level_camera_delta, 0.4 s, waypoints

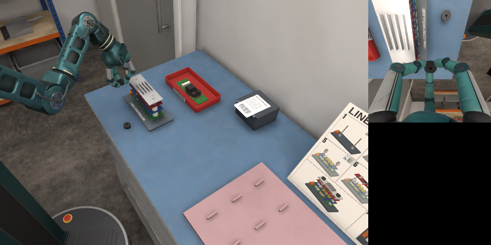R -247 657 812, 0 100 0, -100 0 -8, 21, tips 0 -17 152, 18 10 152, -17 10 151. Base. Camera 790, -1 74 67, 100 1 0

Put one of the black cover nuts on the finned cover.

R533476524500450500486t500509496i487492493m512493494 B500500500
